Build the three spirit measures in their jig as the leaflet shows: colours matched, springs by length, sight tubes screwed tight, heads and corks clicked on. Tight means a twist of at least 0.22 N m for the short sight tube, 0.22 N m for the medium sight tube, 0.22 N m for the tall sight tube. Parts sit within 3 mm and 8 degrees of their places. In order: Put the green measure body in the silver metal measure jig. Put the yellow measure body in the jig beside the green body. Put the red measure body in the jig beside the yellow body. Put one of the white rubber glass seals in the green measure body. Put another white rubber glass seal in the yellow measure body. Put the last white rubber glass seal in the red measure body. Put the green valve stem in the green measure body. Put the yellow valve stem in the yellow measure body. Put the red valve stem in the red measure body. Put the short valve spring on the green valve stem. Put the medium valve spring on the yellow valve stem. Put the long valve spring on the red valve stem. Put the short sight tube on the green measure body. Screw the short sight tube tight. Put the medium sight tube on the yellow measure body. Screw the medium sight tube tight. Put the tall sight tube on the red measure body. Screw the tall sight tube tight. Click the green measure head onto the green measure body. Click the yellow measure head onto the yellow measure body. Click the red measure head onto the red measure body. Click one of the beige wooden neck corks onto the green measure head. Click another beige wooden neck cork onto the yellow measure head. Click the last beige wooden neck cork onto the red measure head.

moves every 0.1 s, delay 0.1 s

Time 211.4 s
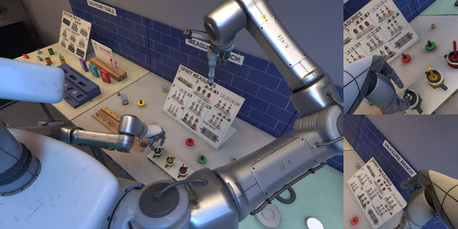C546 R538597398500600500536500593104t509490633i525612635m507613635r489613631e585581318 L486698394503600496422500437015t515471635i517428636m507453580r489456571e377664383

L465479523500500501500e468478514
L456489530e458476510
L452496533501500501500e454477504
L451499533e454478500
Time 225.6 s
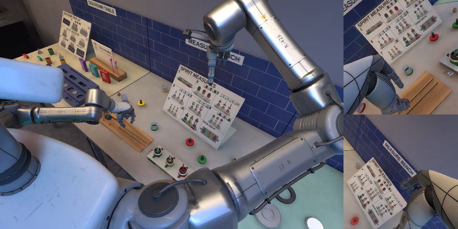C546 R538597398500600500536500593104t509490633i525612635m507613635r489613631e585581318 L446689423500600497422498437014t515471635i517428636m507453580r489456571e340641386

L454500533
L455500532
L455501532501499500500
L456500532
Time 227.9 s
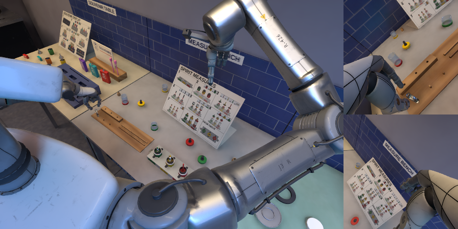C546 R538597399500600500536500593104t509490633i525612635m507613635r489613631e585581318 L392701464500600500422500437014t515471635i517428636m507453580r489456571e322620383

L502515497
L502521497
L501521498
L501519498
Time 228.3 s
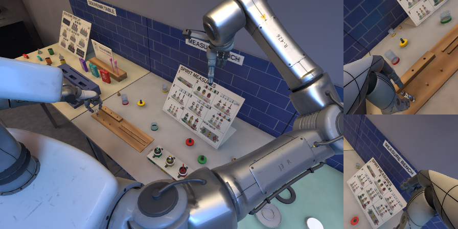C546 R538597399500600500536500593104t509490633i525612635m507613635r489613631e585581318 L393707463500600500422499437014t515471635i517428636m507453580r489456571e323623383

L501515498
L500508499
hold
L500499499
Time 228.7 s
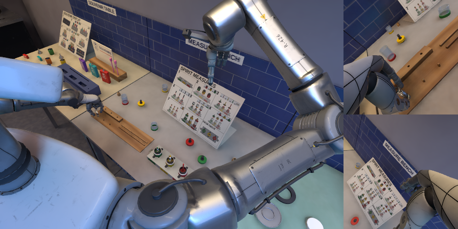C546 R538597399500600500536500593104t509490633i525612635m507613635r489613631e585581318 L393713463500600500422500437014t515471635i517428636m507453580r489456571e326627383

hold
Lt501496500i500503500
Lt501493500i500506500
Li500507500
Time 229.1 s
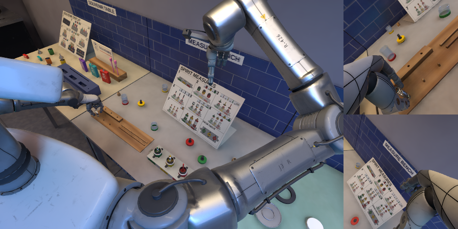C546 R538597399500600500536500593104t509490633i525612635m507613635r489613631e585581318 L393713463500600500422500437011t515469635i517429636m507453580r489456571e326627383

Lt501494500i500507500
Lt501495500i501507500
Lt501497500i501507500
Lt500498499i500504499
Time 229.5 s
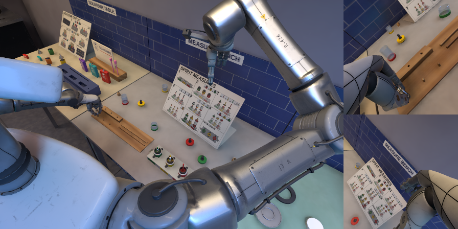C546 R538597399500600500536500593104t509490633i525612635m507613635r489613631e585581318 L393713463500600500422500437002t516463635i517437636m507453580r489456571e326627383

Lt501495498i501504498m500500499r500500499
Lm500500497r500500498
Lt501495499r500500497
L500498498i500504499m500500498
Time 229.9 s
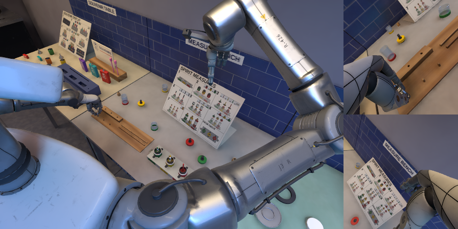C546 R538597399500600500536500593104t509490633i525612635m507613635r489613631e585581318 L393713463500600500422500437001t516463634i518438636m507453578r489456569e326627383

L501492498
L501486499
L501483499
L500485498
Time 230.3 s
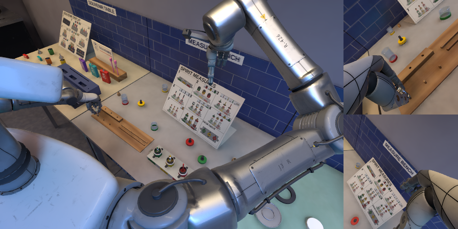C546 R538597399500600500536500593104t509490633i525612635m507613635r489613631e585581318 L393710463500600500422500437001t516463635i517437636m507453577r489456568e325626383

L500491498
L500496499
hold
hold
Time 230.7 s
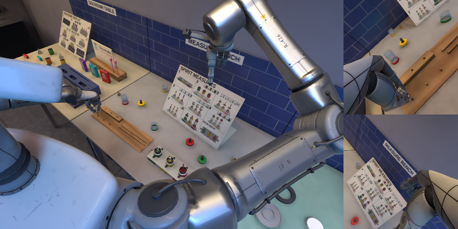C546 R538597399500600500536500593104t509490633i525612635m507613635r489613631e585581318 L393707463500600500422500437001t516463635i517437636m507453577r489456568e324624382

L505488495
L511478490
L524477481
L536483471
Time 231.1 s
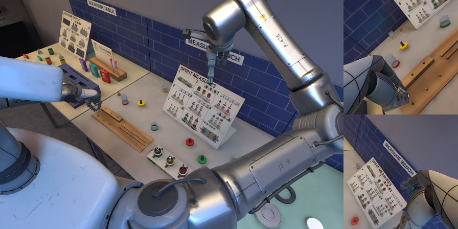C546 R538597399500600500536500593104t509490633i525612635m507613635r489613631e585581318 L396701461500600500422500437001t516463635i517437636m507453577r489456568e322622382

L544487465499500499500
L546489464
L547491464
L547491464
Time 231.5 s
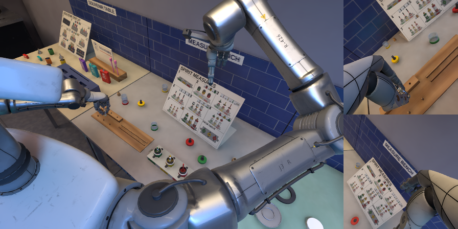C546 R538597399500600500536500593104t509490633i525612635m507613635r489613631e585581318 L414696447500600499422500437001t516463635i517438636m507453577r489456568e323627381

L547491464
L546491464499500499500e522520508
L546491463
L546490464
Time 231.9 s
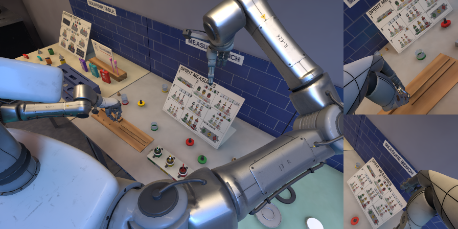C546 R538597399500600500536500593104t509490633i525612635m507613635r489613631e585581318 L433693433501600499423500437001t516462635i517438636m507453577r489456568e330636382

L546491463499501500500
L546491464
L546491464499500500500
L546491464
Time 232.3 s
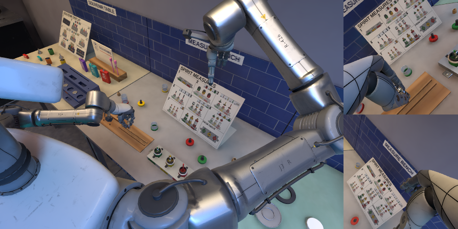C546 R538597399500600500536500593104t509490633i525612635m507613635r489613631e585581318 L451689418501600498422499437001t516462635i517438636m507453577r489456568e342645385

L546491464499500499500
L546491464e548516509
L546491463
L546490464499501500500
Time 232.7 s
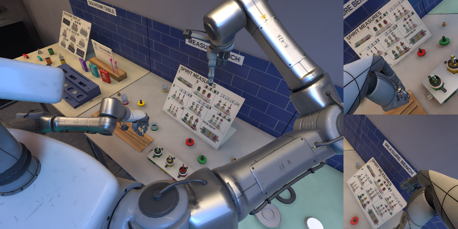C546 R538597398500600500536500593104t509490633i525612635m507613635r489613631e585581318 L471686403502600497423499437001t516462635i517438636m507453577r489456568e360654388

L545490464
L545491464
L545491464
L545490464500500499500e556504495
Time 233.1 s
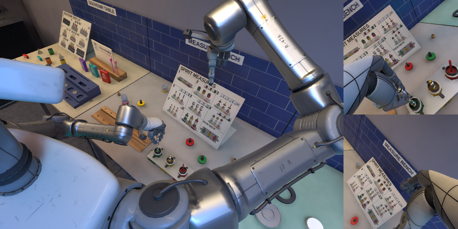C546 R538597398500600500536500593104t509490633i525612635m507613635r489613631e585581318 L490683388502600496422499437001t516462635i517438636m507453577r489456568e383659388

L545490464e555501493
L544492465499500499500e554500490
L542496467e549500487
L536503470e540501486
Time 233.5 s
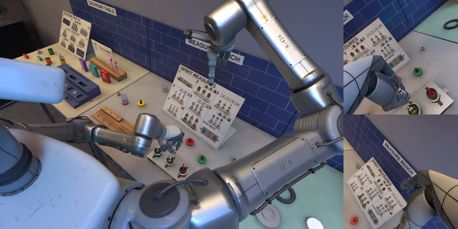C546 R538597398500600500536500593104t509490633i525612635m507613635r489613631e585581318 L508680373502600495422498437001t516462635i517438636m507453577r489456568e406661385

L522512481e521503489
L507519492
L499514499
hold
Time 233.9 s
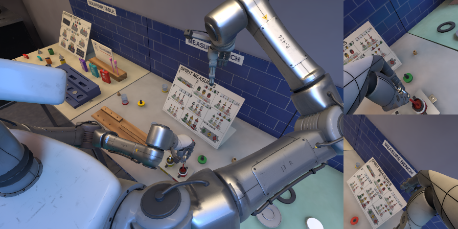C546 R539597398500600500536500593104t509490633i525612635m507613635r489613631e585581318 L517685367502600495422498437001t516462635i517438636m507453577r489456568e416662380

hold
hold
L498501498
L496503498499500500500
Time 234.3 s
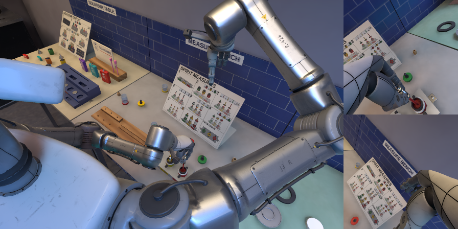C546 R538597398500600500536500593104t509490633i525612635m507613635r489613631e585581318 L517686367502600495422499437001t516462635i517438636m507453577r489456568e415663379

L496504499
L498504501
L499504502
L500505502
